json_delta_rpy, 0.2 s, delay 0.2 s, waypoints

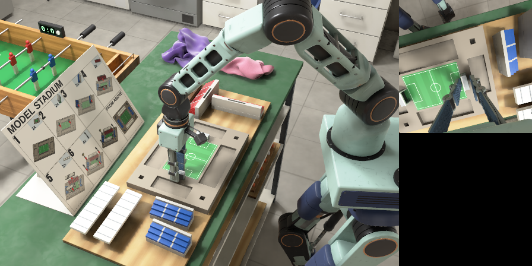R 500 18 55, 2 2 -100, 34 94 2, 26. Base. Camera 379 912 1016, 5 -74 -67, -100 -7 0

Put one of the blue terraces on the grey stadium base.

{"arm": {"position": {"x": 0.0, "y": 11.3, "z": 26.4}, "rotation": {"roll": -0.2, "pitch": 0.5, "yaw": 0.0}}, "base": {"forward": -0.5, "left": -0.2, "turn_left": 0.0}}
